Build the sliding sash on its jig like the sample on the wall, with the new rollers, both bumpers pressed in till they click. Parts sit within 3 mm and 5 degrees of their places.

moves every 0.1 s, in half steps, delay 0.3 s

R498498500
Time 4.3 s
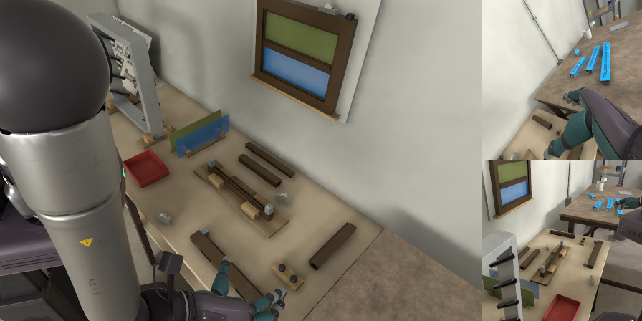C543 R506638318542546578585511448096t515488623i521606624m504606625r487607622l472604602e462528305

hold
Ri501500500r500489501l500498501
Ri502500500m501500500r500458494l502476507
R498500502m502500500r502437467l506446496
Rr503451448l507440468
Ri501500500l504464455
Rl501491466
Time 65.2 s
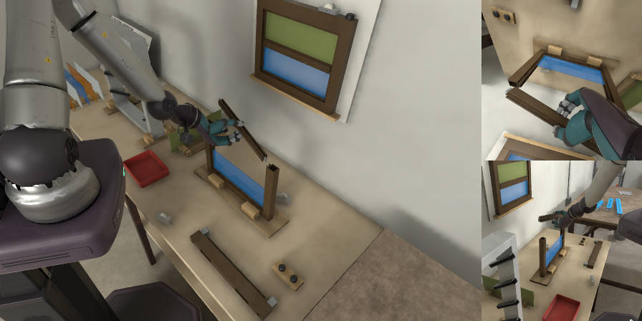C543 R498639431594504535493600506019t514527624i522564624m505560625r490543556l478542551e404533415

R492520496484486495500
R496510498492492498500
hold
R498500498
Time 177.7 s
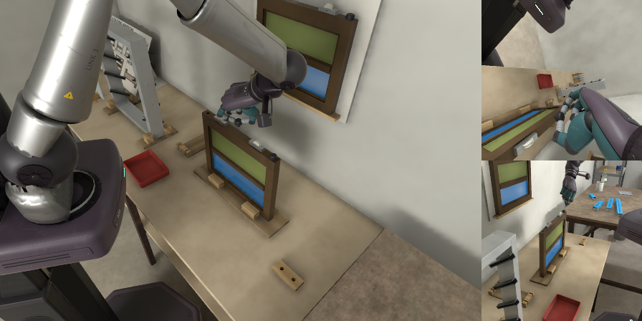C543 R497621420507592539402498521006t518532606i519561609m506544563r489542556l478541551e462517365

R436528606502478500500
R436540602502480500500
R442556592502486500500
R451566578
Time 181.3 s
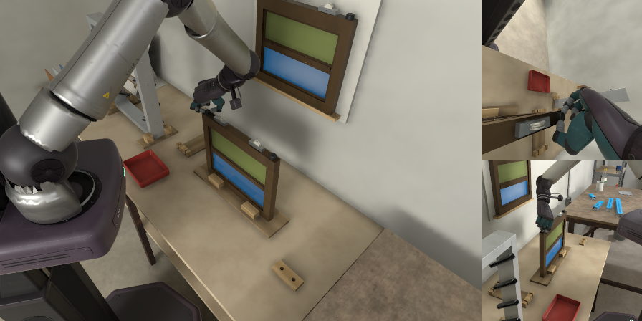C543 R473643460497592538400498496006t518532606i518561608m506545562r490543556l478542551e468534391

hold
hold
R498502498
R498504498t501510495i502489494
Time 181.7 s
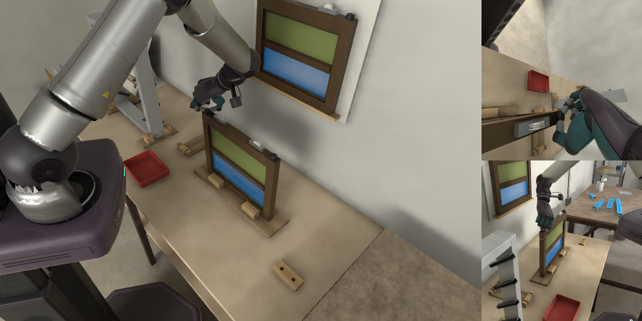C543 R473642460497592539400498496006t518532606i518561608m506545562r490543556l478542551e467533391

R498504498t501503498i501496498
Rt500499500i500501500
Rt500496501i500503500
Rt499494501i499505499
Rt499490501i499509499m500499505r500498504l501498503
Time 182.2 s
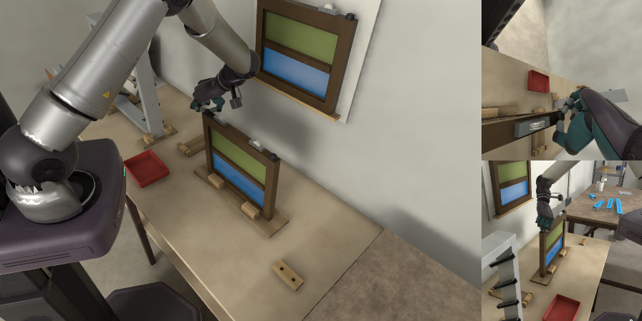C543 R473642460497592539400498496006t518532606i518561608m506545562r490543556l478542551e467534391

Rt499495500i499507500m500498507r500499504l501497504
Rt499498499m500498507r500498507l500499504
Rm500500506r500500504l500500502
Rt500501499m500500505r500501503l500500502
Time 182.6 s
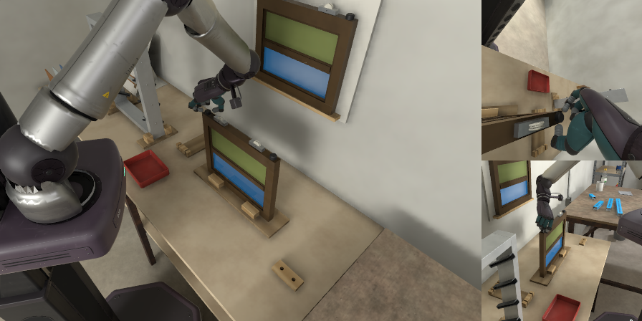C543 R473642460497592539400498496016t518525608i517567607m506545564r490542557l478542551e467534391

Rr500500502
Rr500500502l501500502
hold
Rr500499501l501500502
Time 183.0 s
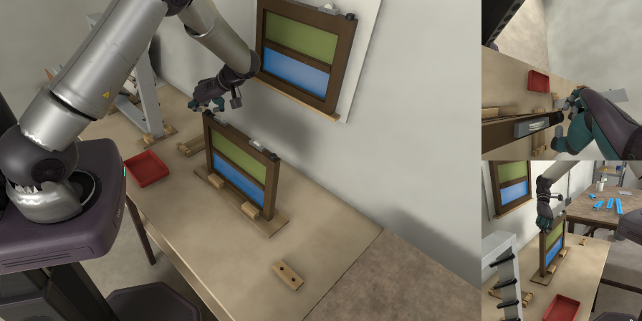C543 R473642460497592539400498496019t517523606i517571608m506543573r490542563l478540556e467534391

Rr500499501
R498490498
R498480498l500499501
R498466498
R496458496t499495500i499506500
R490448490t498487508i498515512
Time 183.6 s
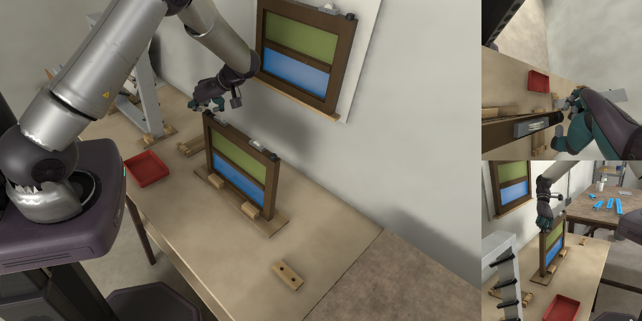C543 R473642460497592539400498496018t517523606i517571608m506543574r490540566l479540559e467534391

R479444479t499484515i499514516
R456440458t499487514
R432440437i500504504
R415446423e442430436
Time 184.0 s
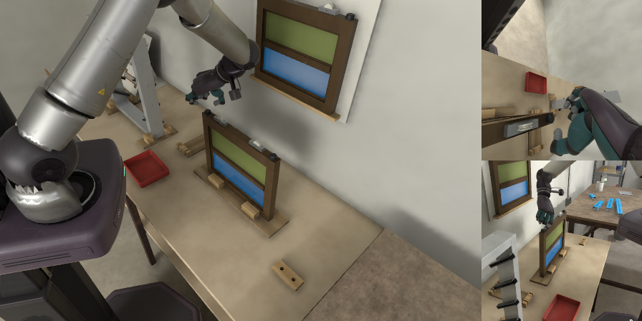C543 R473636460497592539400498496027t516518609i515578612m506543574r490540566l478539559e465530389

R415456421
R430468435t500499500
R452478454
R473488475
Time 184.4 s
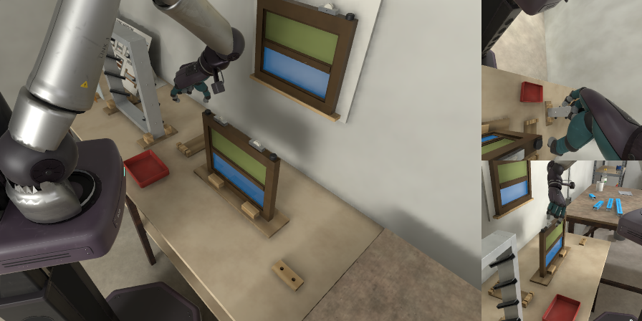C543 R461625449497592539400499496045t515505623i515589624m506543574r490540566l478539559e456519380

hold
hold
hold
hold
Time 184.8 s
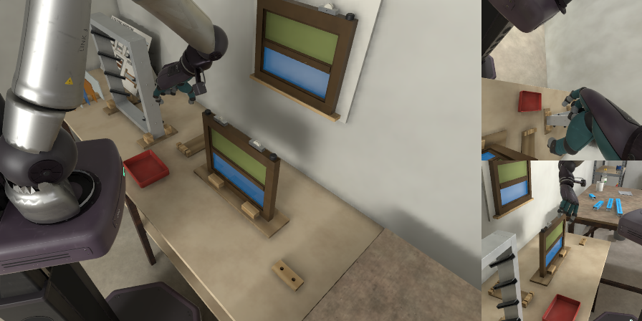C543 R453621442497592539400498496046t515504623i515589624m506543574r490540566l478539559e449512373

hold
hold
hold
hold
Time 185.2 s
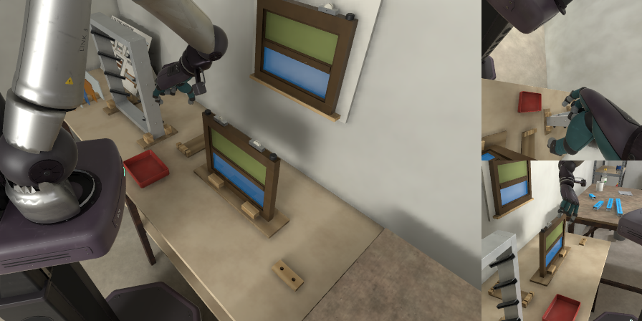C543 R453621442497592539400498496047t515504623i515589624m506543574r490540566l478539559e448512373

hold
hold
hold
hold
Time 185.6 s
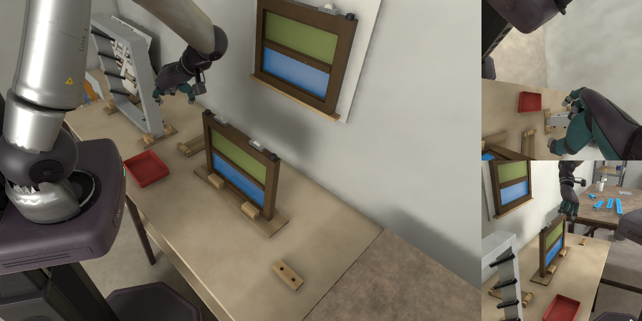C543 R453621442497592539400498496047t515504623i515589624m506543574r490540566l478539559e448512373

done
